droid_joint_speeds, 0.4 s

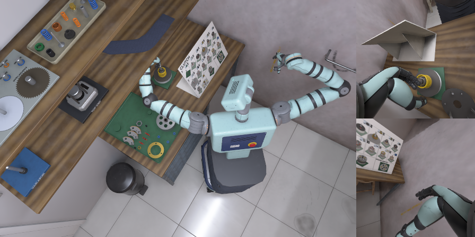R joints 84 104 -24 135 135 -108 95, 395 -266 1096, 0 0 -100, 100 0 0, 81, tips 13 -10 103, 18 89 104, 3 89 105. L joints 69 76 -17 72 142 -140 -9, 540 467 1013, 0 38 -93, -29 89 36, 28, tips 13 -19 105, 20 -59 106, 5 -60 105. Torso joints 158. Base. Camera -341 274 2351, 35 5 -93, -9 -99 -8

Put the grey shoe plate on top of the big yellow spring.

[0.00, -0.01, 0.00, -0.01, 0.00, -0.01, 0.00, 0.00, 0.000, 0.000, 0.000, 0.000, 0.000, 0.000, 0.000, 0.000, 0.000, -0.74, 0.30, 0.43, 0.22, 0.27, 0.14, -1.19, 0.66, 0.000, 0.000, 0.000, 0.000, 0.000, 0.000, 0.000, 0.000, 0.000, -0.001, 0.000, 0.000, 0.000]
